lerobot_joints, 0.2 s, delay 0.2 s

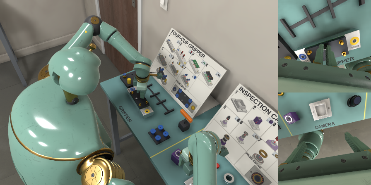R joints 132 78 -105 130 145 -120 93, 375 -333 996, -1 0 -100, 0 -100 0, 110. L joints 123 36 -129 109 -101 71 -172, 485 191 859, 1 0 -100, -60 -80 -1, 8. Torso joints 247. Base. Camera 30 -563 1828, 34 59 -73, 87 -50 0
{"right_j1.pos": 131.5, "right_j2.pos": 77.6, "right_j3.pos": -105.3, "right_j4.pos": 129.6, "right_j5.pos": 145.0, "right_j6.pos": -119.7, "right_j7.pos": 92.7, "right_grip.pos": 100, "left_j1.pos": 123.2, "left_j2.pos": 36.3, "left_j3.pos": -128.7, "left_j4.pos": 109.0, "left_j5.pos": -101.0, "left_j6.pos": 71.2, "left_j7.pos": -171.9, "left_grip.pos": 8, "t1.pos": 246.7, "forward.pos": 0.0, "left.pos": 0.0, "turn_left.pos": 0.0}

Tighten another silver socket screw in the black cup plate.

{"right_j1.pos": 131.5, "right_j2.pos": 77.6, "right_j3.pos": -105.3, "right_j4.pos": 129.6, "right_j5.pos": 144.9, "right_j6.pos": -119.7, "right_j7.pos": 92.7, "right_grip.pos": 100, "left_j1.pos": 123.2, "left_j2.pos": 36.3, "left_j3.pos": -128.7, "left_j4.pos": 109.0, "left_j5.pos": -100.9, "left_j6.pos": 71.3, "left_j7.pos": -172.0, "left_grip.pos": 21, "t1.pos": 246.7, "forward.pos": 0.0, "left.pos": 0.0, "turn_left.pos": 0.0}
